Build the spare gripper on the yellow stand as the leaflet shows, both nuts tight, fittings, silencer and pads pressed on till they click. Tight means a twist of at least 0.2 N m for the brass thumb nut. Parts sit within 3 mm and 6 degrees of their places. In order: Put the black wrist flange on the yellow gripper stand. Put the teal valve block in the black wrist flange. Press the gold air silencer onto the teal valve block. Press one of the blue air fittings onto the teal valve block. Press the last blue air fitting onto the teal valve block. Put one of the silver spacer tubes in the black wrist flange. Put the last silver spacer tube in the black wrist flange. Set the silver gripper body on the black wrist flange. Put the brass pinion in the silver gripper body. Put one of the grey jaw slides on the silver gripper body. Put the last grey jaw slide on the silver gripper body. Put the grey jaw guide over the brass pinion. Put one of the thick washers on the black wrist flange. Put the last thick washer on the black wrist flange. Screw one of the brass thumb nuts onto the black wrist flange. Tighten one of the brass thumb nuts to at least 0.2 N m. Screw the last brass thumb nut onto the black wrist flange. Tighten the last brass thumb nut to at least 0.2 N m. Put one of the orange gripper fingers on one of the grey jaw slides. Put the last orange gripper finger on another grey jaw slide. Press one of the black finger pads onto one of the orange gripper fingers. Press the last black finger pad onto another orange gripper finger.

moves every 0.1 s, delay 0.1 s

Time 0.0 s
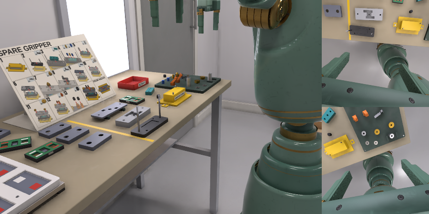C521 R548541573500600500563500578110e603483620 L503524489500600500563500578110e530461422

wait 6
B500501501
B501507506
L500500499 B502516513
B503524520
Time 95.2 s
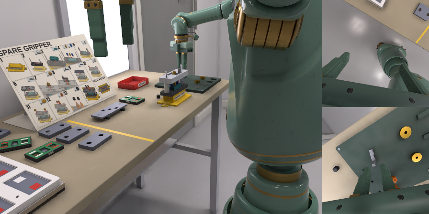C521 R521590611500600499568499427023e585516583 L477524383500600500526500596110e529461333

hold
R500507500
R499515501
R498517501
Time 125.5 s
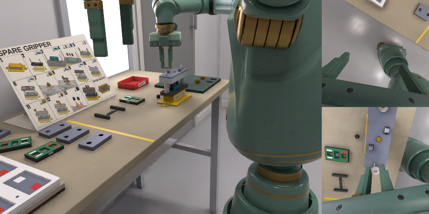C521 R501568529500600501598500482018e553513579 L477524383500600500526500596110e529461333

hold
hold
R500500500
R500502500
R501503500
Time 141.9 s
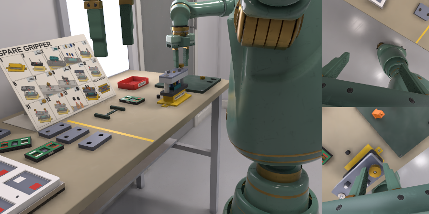C521 R517573555500600501582500558034e584516583 L477524383500600500526500596110e529461333

R501499500500465500500
R500499500500487500500
hold
R500500500500500500500
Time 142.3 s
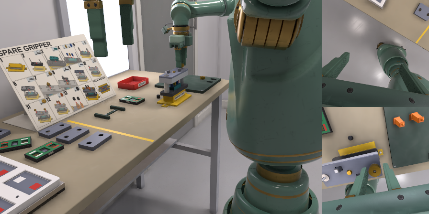C521 R517573555499600500551500586034e584516583 L477524383500600500526500596110e529461333

hold
hold
R499500500500500500482
hold
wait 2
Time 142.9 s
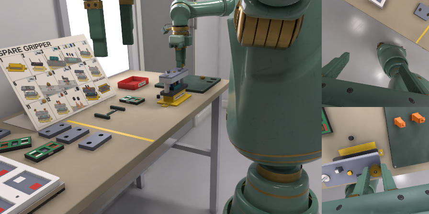C521 R517573555499600500551500586025e584516583 L477524383500600500526500596110e529461333

R500500501500502500500
R500500501500520500500
R500500501500542500500
R500500500500553500500
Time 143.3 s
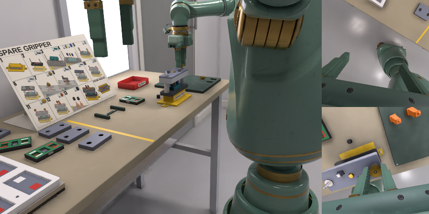C521 R517573555499600500568500573025e584516583 L477524383500600500526500596110e529461333

R500499500500556500500e499497501
R500500500500556500500
R499500500500556500500
R500500500500556500500
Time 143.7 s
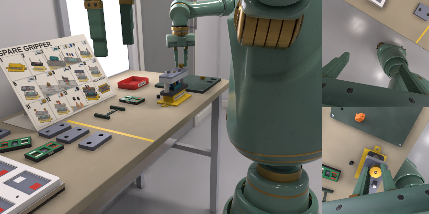C521 R517573555500600501599500487024e583516583 L477524383500600500526500596110e529461333

R499500499500556500490
R499500499501556500500
R500500500501556501500
R500501500500556501500
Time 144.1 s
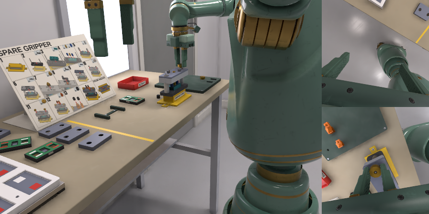C521 R517573555501600500563500423024e583516583 L477524383500600500526500596110e529461333

R499501500500556500500
R499501500500556500500
R499501500501556501500
R499501500501557500500
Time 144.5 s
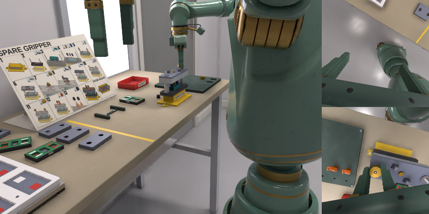C521 R517573555501600500472500404024e583517583 L477524383500600500526500596110e529461333

R499500501500556500500
R499500501500556500500
R499500501501556500500
R500500501501556500500e501496501
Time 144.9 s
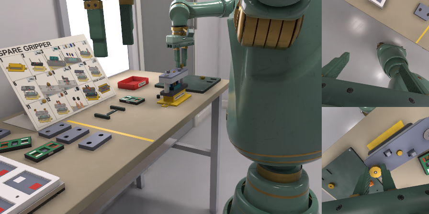C521 R517573555501600499409500458024e583518583 L477524383500600500526500596110e529461333

R500500502501556501500
R500500502500556500500
R499500502500556500500
R499500501500557500500
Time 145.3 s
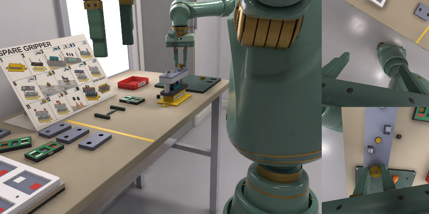C521 R517573555500600499405500531024e584516583 L477524383500600500526500596110e529461333

R499500501500557500500
R500500501500556500500
R500500501500554500500
R501500501500537500500
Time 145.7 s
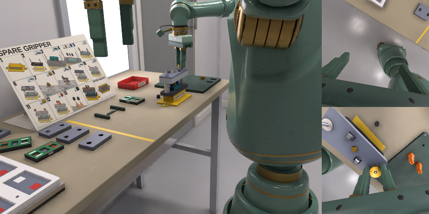C521 R516573555499600500471500596024e584517583 L477524383500600500526500596110e529461333

R501500501500515500500
hold
hold
R501500501500499500515
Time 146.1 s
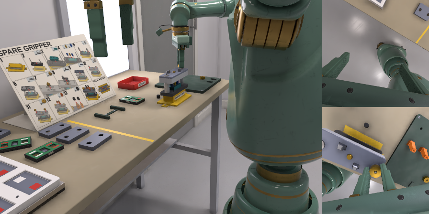C521 R516573555499600500484500599024e584517583 L477524383500600500526500596110e529461333

R501500500500499500511
hold
R500499500
R500499500500491500500
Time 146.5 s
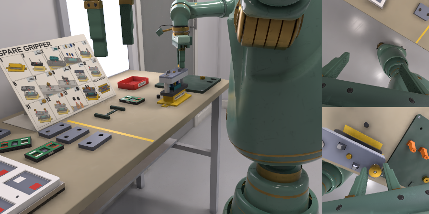C521 R517573555499600500484500599035e584517583 L477524383500600500526500596110e529461333

R500500499500469500500
R500500499500451500500
R500500500500445500500
R500500500500444500500
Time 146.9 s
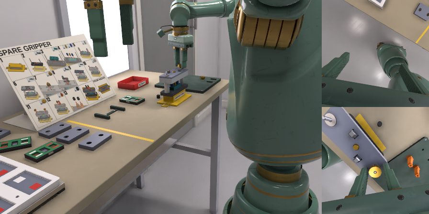C521 R516573555499600499428500570035e584517583 L477524383500600500526500596110e529461333

R500500499500444500500
R500500500500444500500
R501500500501444500500
R501500500501444500500
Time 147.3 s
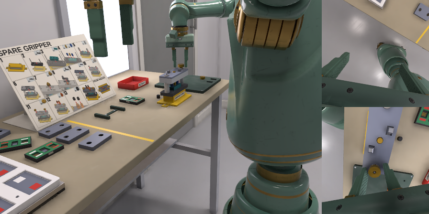C521 R516573555500600499400500502035e583517583 L477524383500600500526500596110e529461333

R500499500500444500500
R500499500500444500500
R500500500500444500500
R500500501500444500500e500496501
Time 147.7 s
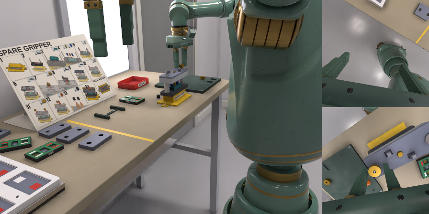C521 R516574555501600500442500419035e583517583 L477524383500600500526500596110e529461333

R500499501500444500500
R501498500500444500500
R501499500500444500500
R501499500500444500500
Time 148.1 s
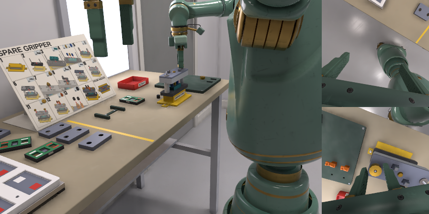C521 R516573555501600501513500401035e583516583 L477524383500600500526500596110e529461333

R501500500499444500500
R500500500499444500500
R500500501500444500500
R500500501500445500500
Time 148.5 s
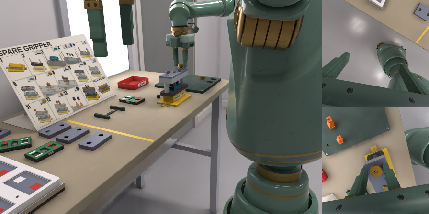C521 R516573555500600500584500445035e583516583 L477524383500600500526500596110e529461333

R501500500500445500500
R501499500500444500500
R500499500500444500500
R500500499500444500500
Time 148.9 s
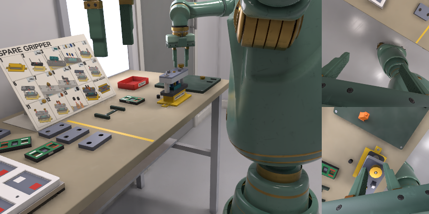C521 R516573555500600501596500527035e583516583 L477524383500600500526500596110e529461333

R500500499500444500500
R500500500500453500500
R500500500500475500500
R501500500500493500500
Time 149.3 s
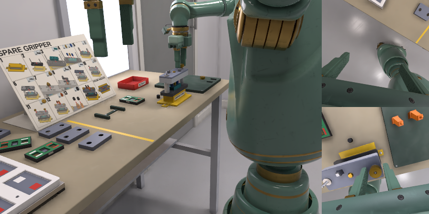C521 R516573555499600500553500585035e584516583 L477524383500600500526500596110e529461333

hold
R500499500
R500499500500500500482
hold
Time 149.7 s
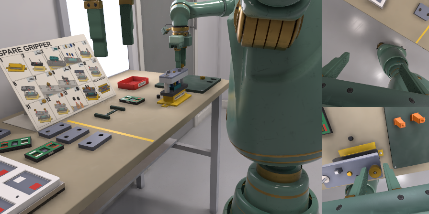C521 R516573555499600500551500586035e584516583 L477524383500600500526500596110e529461333

hold
hold
R500500500500509500500
R500500500500531500490
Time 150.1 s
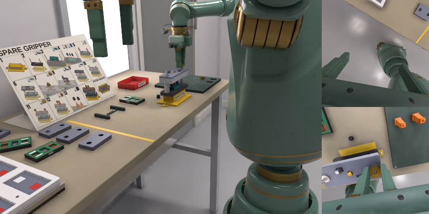C521 R516573555499600500555500583024e584516583 L477524383500600500526500596110e529461333

R500500500500549500500e499497501
R500500500500555500500
R500500500500556500500
R500500500500556500500
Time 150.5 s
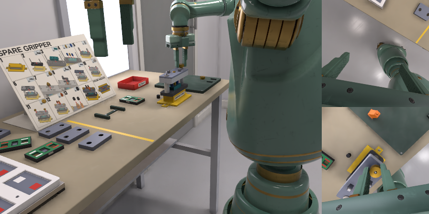C521 R517573555500600501598500518024e584516583 L477524383500600500526500596110e529461333

R499501500500556500500
R499501499500556500500
R499501499500556500500
R499501499500556500500
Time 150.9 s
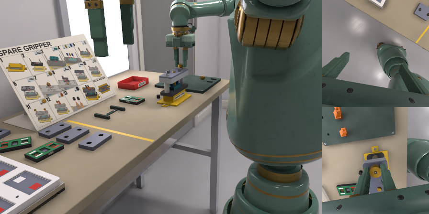C521 R517573555501600501578500438024e583516583 L477524383500600500526500596110e529461333

R499501499500556500500
R499501499500556500500
R499500500500556500500
R498500500500556500500
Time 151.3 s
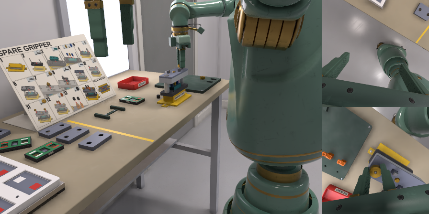C521 R517573555501600500504500400024e583517583 L477524383500600500526500596110e529461333

R498500500500556501500
R498500500501556501500
R499500501501556500500
R499500501500556500500
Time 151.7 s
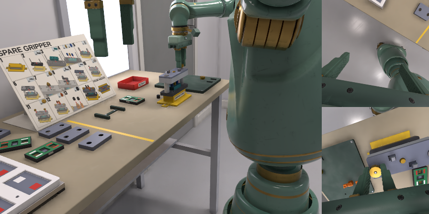C521 R517573555501600499427500432024e583517583 L477524383500600500526500596110e529461333

R500501501500556501500e502497500
R500501501500556501500
R500501501500556500500
R500501501500556500500
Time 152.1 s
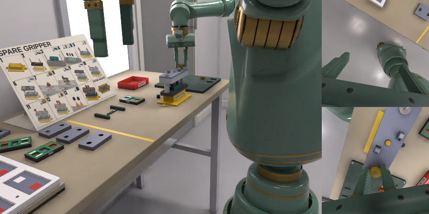C521 R517573554500600499401500511024e584517583 L477524383500600500526500596110e529461333

R500501502500556500500
R501501502500556500500
R501501502500557500500
R501501502500557499500
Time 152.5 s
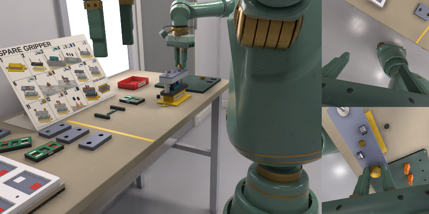C521 R516573555499600500443500582024e584517583 L477524383500600500526500596110e529461333

R501501502500547500500
R501501502500525500500
hold
R502501501500501500500
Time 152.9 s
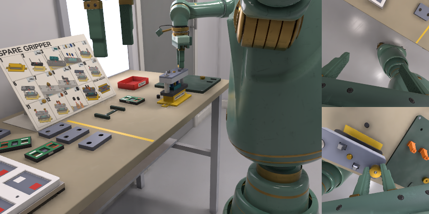C521 R516574555499600500483500599024e584518583 L477524383500600500526500596110e529461333

hold
hold
R501500500500500500500
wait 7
R500500500500500500514
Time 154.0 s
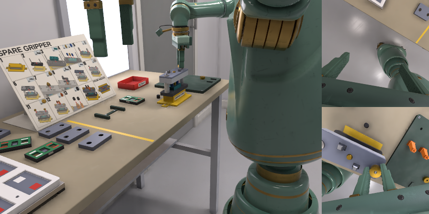C521 R516574555499600500484500599023e584518583 L477524383500600500526500596110e529461333

R500500500500500500511
R501499500500497500500
R501500500500478500500
R500500500500456500500
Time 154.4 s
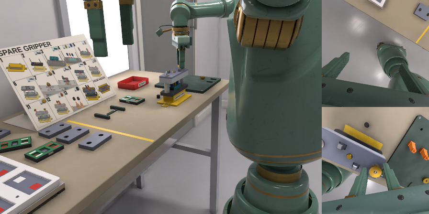C521 R517574555499600500470500595035e584518583 L477524383500600500526500596110e529461333

R500500501500446500500
R501500501500444500500
R501499500500444500500
R500499499500444500500
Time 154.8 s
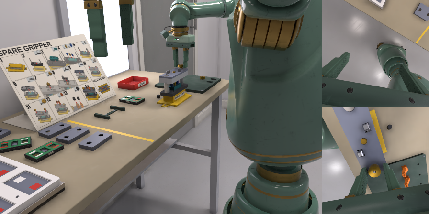C521 R517574555500600499409500541035e584518583 L477524383500600500526500596110e529461333

R500499499500444500500
R500500500501444500500
R500500500501444500500
R501500500500444500500
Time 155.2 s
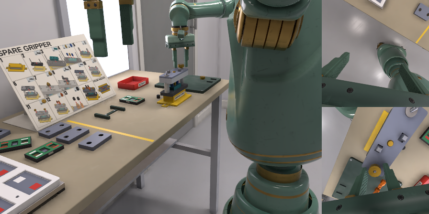C521 R516574555501600500409500458035e583518583 L477524383500600500526500596110e529461333

R501500500500444500500
R500500500500444500500
R500500500500444500500
R500500500500444500500
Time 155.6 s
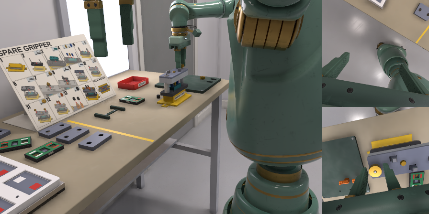C521 R516574555501600500473500404035e583518583 L477524383500600500526500596110e529461333

R501499500500444500500
R500499500500444500500
R500500500500445500500
R500500500499445500500e499497500
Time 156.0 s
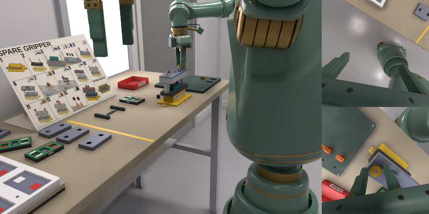C521 R516574555501600501546501411035e583518583 L477524383500600500526500596110e529461333

R500500500499444500500
R500499500500444500500
R501500500500444500500
R501500500500444500500
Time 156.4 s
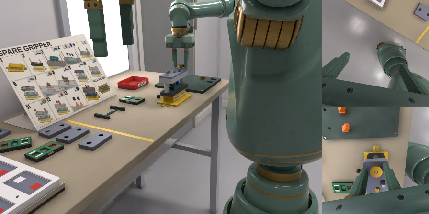C521 R516574555500600501599500487035e583517583 L477524383500600500526500596110e529461333

R501500500500444500500
R500499500500444500500
R500499499500444500500
R500499499500446500500
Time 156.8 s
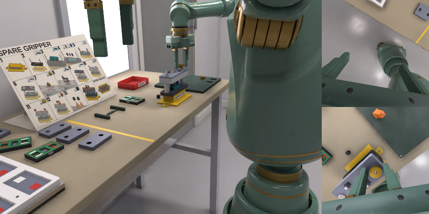C521 R516574555499600501575500567035e584517583 L477524383500600500526500596110e529461333

R500499500500466500500
R500500500500488500500
hold
hold
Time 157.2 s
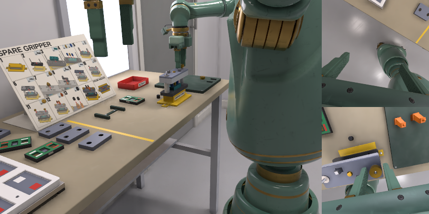C521 R516574555499600500551500586034e584517583 L477524383500600500526500596110e529461333

R500499500500500500482
hold
hold
hold
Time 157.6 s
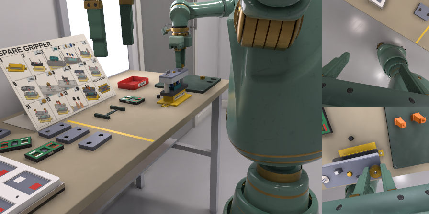C521 R516574555499600500550500586024e584517583 L477524383500600500526500596110e529461333

R501499500500503500500
R501500500500522500500
R500500500500544500490
R500500500500554500500
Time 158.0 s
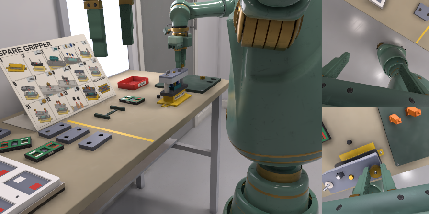C521 R516574555499600500577500564024e584517583 L477524383500600500526500596110e529461333

R500500500500555500500e499497501
R500500500500556500500
R500500500500556500500
R500500499500556500500
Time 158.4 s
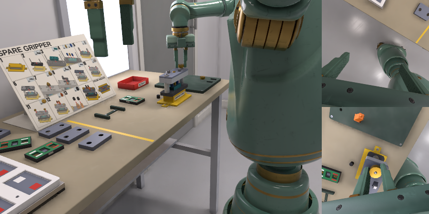C521 R517574555500600501599500484024e583516583 L477524383500600500526500596110e529461333

R499500499500556500500
R500500499500556500500
R500500499500556500500
R500500499500556500500
